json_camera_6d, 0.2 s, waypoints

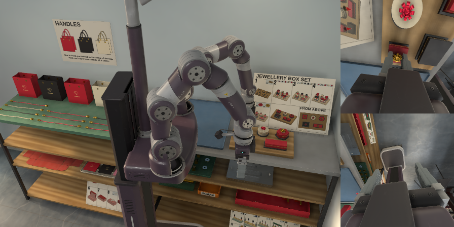R 269 198 1222, 5 82 57, -15 57 -81, 94. L 407 58 1735, 6 82 57, -31 56 -77, 25. Base. Camera 1122, -6 -82 -57
{"right": {"position": [0.269, 0.198, 1.222], "rotation": [0.987, 0.040, -0.154, -0.149, 0.567, -0.810], "gripper": 0.094}, "left": {"position": [0.407, 0.058, 1.735], "rotation": [0.950, 0.129, -0.283, -0.305, 0.560, -0.770], "gripper": 0.025}, "base": [0.000, 0.000, 0.000]}

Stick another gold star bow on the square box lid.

{"right": {"position": [0.269, 0.198, 1.222], "rotation": [0.987, 0.039, -0.154, -0.149, 0.568, -0.809], "gripper": 0.094}, "left": {"position": [0.407, 0.060, 1.734], "rotation": [0.950, 0.130, -0.283, -0.306, 0.560, -0.770], "gripper": 0.022}, "base": [0.000, 0.000, 0.000]}
